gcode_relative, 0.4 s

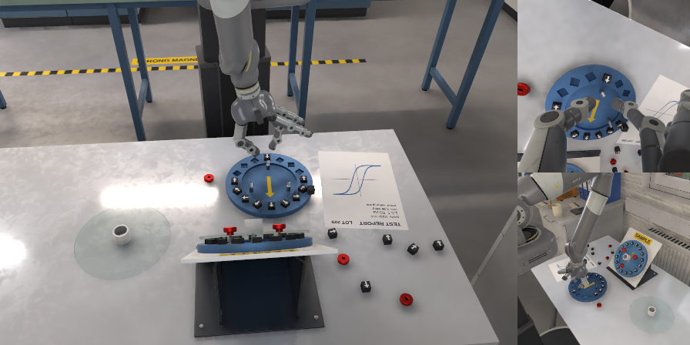R 276 21 829, 4 21 -98, -11 97 21, 26, tips 0 -26 176, 30 125 157, 0 23 178, -30 123 159. Base. Camera 1176 -184 1600, -71 15 -69, 20 98 1

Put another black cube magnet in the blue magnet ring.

G91 G1 X15.9 Y12.1 Z-0.7 A4.5 B3.0 C-14.0 S26.5
